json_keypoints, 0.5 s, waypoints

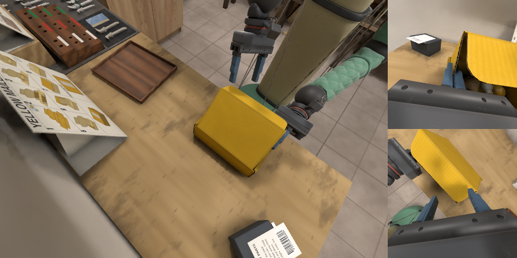R 623 62 202, 37 34 -87, 89 -39 23, 72. L 664 255 104, 98 11 -18, 11 -99 -2, 2. Base. Camera 1007 244 612, -33 -32 -89, -76 65 5
{"right": {"points": [578.1, 21.9, 306.2, 581.3, 80.4, 191.7, 663.7, 44.5, 213.0]}, "left": {"points": [546.4, 242.0, 125.9, 664.9, 244.3, 104.0, 662.5, 266.5, 104.5]}, "base": [0.0, 0.0, 0.000]}

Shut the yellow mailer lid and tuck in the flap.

{"right": {"points": [632.7, 61.1, 313.7, 603.7, 91.5, 192.2, 694.7, 79.8, 202.6]}, "left": {"points": [545.7, 242.1, 124.9, 664.0, 243.5, 101.8, 661.6, 266.5, 102.3]}, "base": [0.1, -0.3, 0.000]}
